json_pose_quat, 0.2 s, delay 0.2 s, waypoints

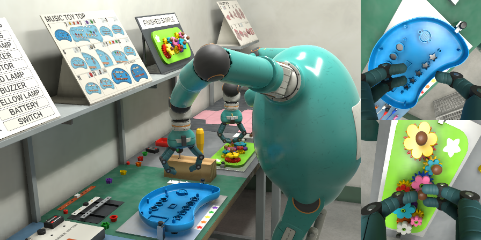R 305 -155 69, 0 0 -100, 89 45 0, 5, tips 0 -13 129, 12 10 130, -12 10 130. L 278 361 123, 0 0 -100, -78 -63 0, 44, tips 0 31 129, 12 -30 130, -12 -30 131. Base. Camera -385 1658 677, 44 -86 -25, -89 -45 -3
{"right": {"position": [0.305, -0.155, 0.069], "rotation": [0.000, 0.525, 0.851, 0.002], "gripper": 0.005, "thumb": [0.000, -0.013, 0.129], "index": [0.012, 0.010, 0.130], "middle": [-0.012, 0.010, 0.130]}, "left": {"position": [0.278, 0.361, 0.123], "rotation": [0.000, -0.903, 0.430, 0.001], "gripper": 0.044, "thumb": [0.000, 0.031, 0.129], "index": [0.012, -0.030, 0.130], "middle": [-0.012, -0.030, 0.131]}, "base": [0.000, 0.000, 0.000]}

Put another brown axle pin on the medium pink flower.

{"right": {"position": [0.306, -0.156, 0.067], "gripper": 0.000, "thumb": [0.000, -0.009, 0.128], "index": [0.012, 0.007, 0.129], "middle": [-0.012, 0.007, 0.128]}, "left": {"position": [0.277, 0.360, 0.123], "rotation": [0.000, -0.902, 0.432, 0.001], "thumb": [0.000, 0.030, 0.129], "index": [0.012, -0.029, 0.130], "middle": [-0.012, -0.029, 0.130]}, "base": [0.000, 0.001, 0.000]}
